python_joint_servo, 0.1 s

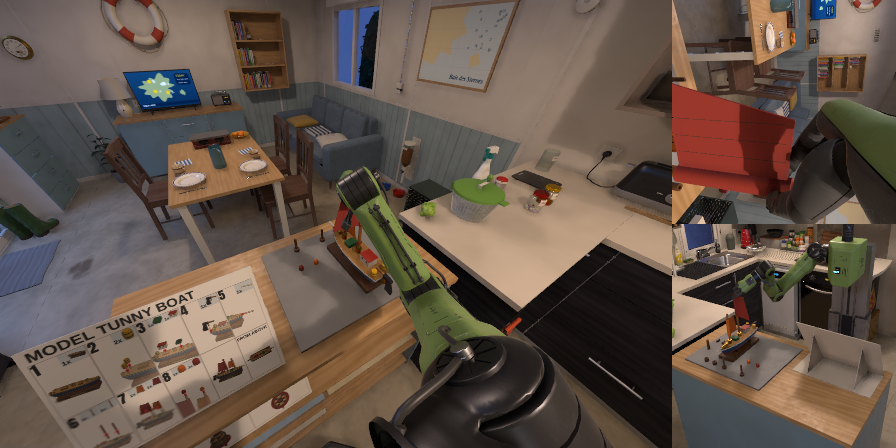R joints 31 35 119 -99 -28, 542 -428 340, 12 -77 -63, 99 12 4, 5, tips 15 32 124, 16 60 125, 7 45 63, -10 43 56. Torso joints 838. Base. Head -34 40. Camera 120 -48 703, 63 -43 -64, -56 -83 0
arm.servo_j([0.536, 0.615, 2.080, -1.720, -0.480])
arm.gripper.move(0.005)
arm.move_thumb(0.015, 0.032, 0.124)
arm.move_index(0.016, 0.060, 0.125)
arm.move_middle(0.007, 0.045, 0.063)
arm.move_ring(-0.010, 0.043, 0.056)
torso.move(0.838)
base.move(0.000, 0.000, 0.000)
head.move(-0.596, 0.700)

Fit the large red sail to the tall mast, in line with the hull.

arm.servo_j([0.461, 0.619, 2.078, -1.650, -0.446])
arm.gripper.move(0.000)
arm.move_thumb(0.016, 0.046, 0.119)
arm.move_index(0.018, 0.045, 0.120)
